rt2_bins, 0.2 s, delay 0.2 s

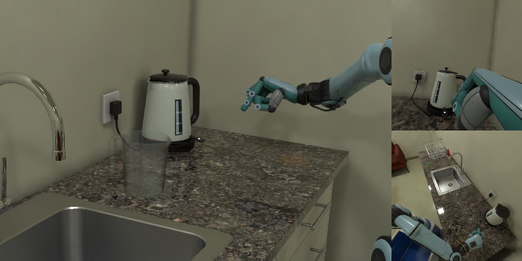R 373 -634 148, 73 -22 -65, 32 -73 61, 0, tips 25 53 96, 21 56 148, 7 52 89, -12 48 79, -26 46 71. Camera 1189 1053 593, -35 -90 -27, -94 35 5

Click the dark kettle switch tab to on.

0 128 128 128 128 128 128 255 128 128 132 128 133 129 128 128 129 128 128 129 128 128 128
